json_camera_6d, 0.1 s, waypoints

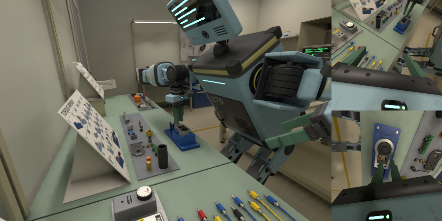R 60 41 773, 5 96 29, -72 24 -66, 20. L 263 52 382, -53 41 74, 72 -23 65, 110. Base. Camera 368, -6 -96 -28
{"right": {"position": [0.060, 0.041, 0.773], "rotation": [0.697, 0.168, -0.697, -0.715, 0.237, -0.658], "gripper": 0.020}, "left": {"position": [0.263, 0.052, 0.382], "rotation": [-0.441, -0.880, 0.174, 0.721, -0.232, 0.653], "gripper": 0.110}, "base": [0.000, 0.000, 0.000]}

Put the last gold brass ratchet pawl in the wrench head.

{"right": {"position": [0.044, 0.044, 0.766], "rotation": [0.828, 0.116, -0.548, -0.558, 0.266, -0.786], "gripper": 0.020}, "left": {"position": [0.262, 0.051, 0.382], "rotation": [-0.446, -0.879, 0.168, 0.720, -0.240, 0.651], "gripper": 0.110}, "base": [0.000, 0.000, 0.000]}
